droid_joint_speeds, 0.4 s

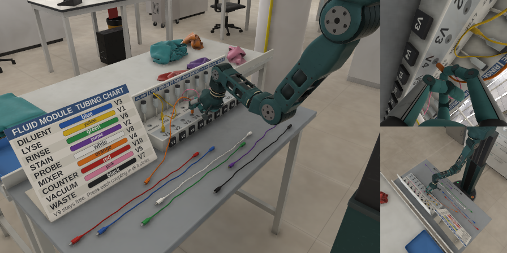R joints 9 21 84 2 -93 -12, 628 -64 974, 79 3 -62, 62 4 79, 15, tips 0 29 107, 8 4 149, -8 5 149. Torso joints 815. Base. Camera -168 782 1625, 59 -60 -54, -72 -69 0

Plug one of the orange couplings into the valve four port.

[0.01, 0.01, -0.08, 0.00, 0.07, -0.01, 1.00, 0.000, 0.000, 0.000, 0.000, 0.000, 0.000, 0.000, 0.000, 0.000, 0.000, 0.000, 0.000, 0.000]
